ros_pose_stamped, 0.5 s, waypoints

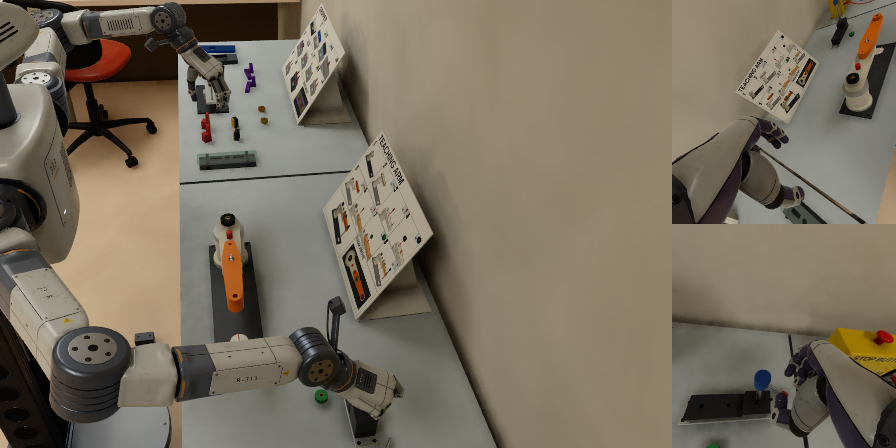R 672 -435 164, 11 33 -94, 92 -40 -3, 13, tips 17 27 106, 17 67 107, 6 43 74, -10 40 67, -21 39 59. L 420 411 306, 0 0 -100, -82 58 0, 65, tips 15 -7 125, 24 -87 126, 7 -87 126, -10 -41 66, -22 -39 60. Base. Camera 430 -1038 1119, 18 73 -65, 98 -20 6
right_pose: {position: {x: 0.6716, y: -0.4355, z: 0.1640}, orientation: {x: -0.824, y: -0.538, z: -0.139, w: 0.111}}
right_gripper: {position: 0.0134}
right_thumb: {thumb_x: 0.0166, thumb_y: 0.0269, thumb_z: 0.1063}
right_index: {index_x: 0.0175, index_y: 0.0671, index_z: 0.1073}
right_middle: {middle_x: 0.0061, middle_y: 0.0434, middle_z: 0.0744}
right_ring: {ring_x: -0.0099, ring_y: 0.0400, ring_z: 0.0666}
right_little: {little_x: -0.0209, little_y: 0.0389, little_z: 0.0594}
left_pose: {position: {x: 0.4203, y: 0.4106, z: 0.3055}, orientation: {x: 0.461, y: -0.887, z: 0.001, w: 0.000}}
left_gripper: {position: 0.0646}
left_thumb: {thumb_x: 0.0153, thumb_y: -0.0070, thumb_z: 0.1246}
left_index: {index_x: 0.0240, index_y: -0.0866, index_z: 0.1256}
left_middle: {middle_x: 0.0067, middle_y: -0.0866, middle_z: 0.1255}
left_ring: {ring_x: -0.0098, ring_y: -0.0407, ring_z: 0.0656}
left_little: {little_x: -0.0216, little_y: -0.0391, little_z: 0.0597}
base: {forward: 0.0000, left: 0.0000, turn_left: 0.000}

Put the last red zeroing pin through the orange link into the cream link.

right_pose: {position: {x: 0.7025, y: -0.4853, z: 0.0749}, orientation: {x: -0.848, y: -0.479, z: -0.191, w: 0.125}}
right_gripper: {position: 0.0137}
right_thumb: {thumb_x: 0.0166, thumb_y: 0.0268, thumb_z: 0.1063}
right_index: {index_x: 0.0173, index_y: 0.0675, index_z: 0.1074}
right_middle: {middle_x: 0.0054, middle_y: 0.0434, middle_z: 0.0741}
right_ring: {ring_x: -0.0099, ring_y: 0.0400, ring_z: 0.0656}
right_little: {little_x: -0.0215, little_y: 0.0396, little_z: 0.0586}
left_pose: {position: {x: 0.4213, y: 0.4099, z: 0.3053}, orientation: {x: 0.461, y: -0.887, z: 0.001, w: 0.001}}
left_gripper: {position: 0.0645}
left_thumb: {thumb_x: 0.0155, thumb_y: -0.0072, thumb_z: 0.1246}
left_index: {index_x: 0.0240, index_y: -0.0868, index_z: 0.1256}
left_middle: {middle_x: 0.0066, middle_y: -0.0875, middle_z: 0.1255}
left_ring: {ring_x: -0.0098, ring_y: -0.0406, ring_z: 0.0653}
left_little: {little_x: -0.0213, little_y: -0.0388, little_z: 0.0593}
